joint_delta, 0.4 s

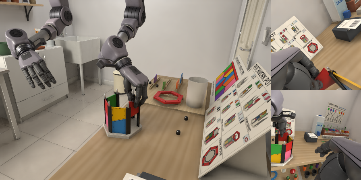R joints -7 -5 76 -124 63 111, 349 12 183, -16 43 -89, 63 73 24, 96, tips 15 -12 123, 26 105 124, 5 106 125, -16 106 122, -40 102 103. L joints -20 -5 87 -52 -62 98, 289 346 127, 5 8 -100, -25 -97 -9, 0, tips 15 -38 124, 21 -52 126, 5 -53 125, -12 -43 56, -28 -40 51. Torso joints 732. Base. Camera 823 561 426, -85 -34 -39, -38 92 2

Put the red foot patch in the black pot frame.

Rt500500500i500500500m500500500r500500500 L506502477495511516500t503484495i499510496m500505498r500500500l500500500 B500500500
